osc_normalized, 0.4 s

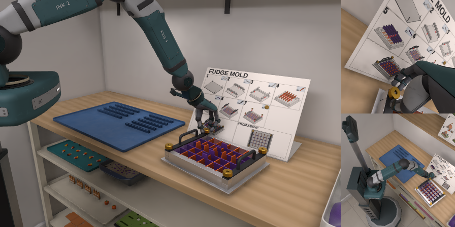R 640 257 913, 2 -1 -100, 91 41 1, 26, tips 8 26 123, 26 66 126, 5 67 125. Base. Camera 437 -696 1309, 6 94 -33, 100 -7 0

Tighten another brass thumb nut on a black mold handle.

[-0.006, 0.005, 0.002, -0.283, -0.190, 0.470, 0.86, 0.044, 0.034, 0.010, -0.013, -0.044, -0.006, 0.011, -0.018, 0.006, 0.000, 0.000, 0.000]
